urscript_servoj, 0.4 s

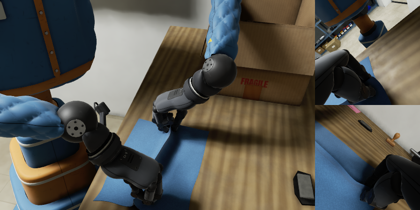R joints 68 3 -94 67 -133 41 -144, 540 104 18, 3 3 -100, 72 69 5, 0, tips 16 37 124, 24 52 125, 6 50 125, -13 41 59. L joints 80 48 -111 86 -57 68 68, 392 261 17, 0 0 -100, 71 71 0, 0, tips 16 -35 124, 24 -51 125, 6 -52 125, -14 -43 56. Torso joints 459. Camera 878 -73 560, -67 41 -63, 52 85 0
servoj([1.1889, 0.0590, -1.6395, 1.1681, -2.3241, 0.7128, -2.5197]) # right
rq_move(255) # right
set_thumb([0.016, 0.037, 0.124]) # right
set_index([0.024, 0.052, 0.125]) # right
set_middle([0.006, 0.050, 0.125]) # right
set_ring([-0.013, 0.041, 0.059]) # right
servoj([1.3998, 0.8375, -1.9308, 1.5056, -0.9911, 1.1918, 1.1937]) # left
rq_move(255) # left
set_thumb([0.016, -0.035, 0.124]) # left
set_index([0.024, -0.051, 0.125]) # left
set_middle([0.006, -0.052, 0.125]) # left
set_ring([-0.014, -0.043, 0.056]) # left
set_torso([0.459])

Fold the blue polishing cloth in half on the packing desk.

servoj([1.2390, 0.0715, -1.6336, 1.2214, -2.2761, 0.7838, -2.5218]) # right
set_thumb([0.021, 0.070, 0.108]) # right
set_index([0.023, 0.034, 0.117]) # right
set_middle([0.006, 0.034, 0.116]) # right
set_ring([-0.013, 0.042, 0.056]) # right
servoj([1.4492, 0.8610, -1.9231, 1.5576, -0.9894, 1.2365, 1.2290]) # left
set_thumb([0.021, -0.071, 0.108]) # left
set_index([0.023, -0.033, 0.117]) # left
set_middle([0.006, -0.037, 0.116]) # left
set_ring([-0.013, -0.042, 0.057]) # left
